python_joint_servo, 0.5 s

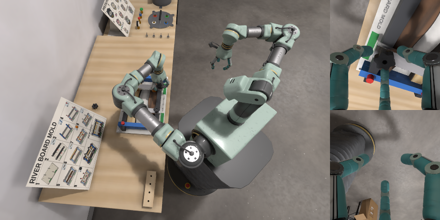R joints 119 76 -108 132 -116 113 -56, 334 -355 170, 0 1 -100, -29 -96 -1, 64, tips 0 -40 147, 35 20 147, -35 20 146. L joints 97 12 -100 89 -113 97 148, 500 0 98, 0 0 -100, -19 98 0, 49, tips 0 33 147, 28 -16 146, -28 -17 146. Torso joints 377. Base. Camera 6 358 1002, 34 -27 -90, -65 -76 -1
right.servo_j([2.075, 1.329, -1.889, 2.301, -2.018, 1.974, -0.970])
right.gripper.move(0.064)
right.move_thumb(0.000, -0.040, 0.147)
right.move_index(0.035, 0.020, 0.147)
right.move_middle(-0.035, 0.020, 0.146)
left.servo_j([1.685, 0.207, -1.753, 1.561, -1.972, 1.692, 2.581])
left.gripper.move(0.049)
left.move_thumb(0.000, 0.033, 0.147)
left.move_index(0.028, -0.016, 0.146)
left.move_middle(-0.028, -0.017, 0.146)
torso.move(0.377)
base.move(0.000, 0.000, 0.000)

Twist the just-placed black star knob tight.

right.servo_j([2.069, 1.329, -1.891, 2.302, -2.021, 1.968, -0.967])
right.move_thumb(0.000, -0.041, 0.146)
right.move_middle(-0.035, 0.020, 0.147)
left.servo_j([1.433, 0.205, -1.387, 1.557, -2.449, 2.135, 3.050])
left.move_thumb(0.000, 0.032, 0.146)
torso.move(0.379)
